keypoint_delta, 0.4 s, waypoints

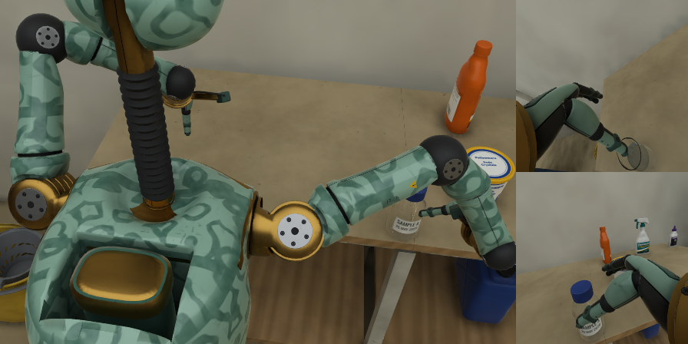R 364 727 679, -53 55 65, 70 -15 70, 81, tips 13 -10 103, 18 89 104, 3 89 105. L -144 643 829, -3 99 16, 29 16 -94, 81, tips 13 10 103, 20 -89 104, 5 -89 105. Camera 892, 1 70 72, 100 -2 0

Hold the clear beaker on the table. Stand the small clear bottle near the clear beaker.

R499615460500404576537432530t500500500 L435593507531487470484520452t500500500i500500500m500500500
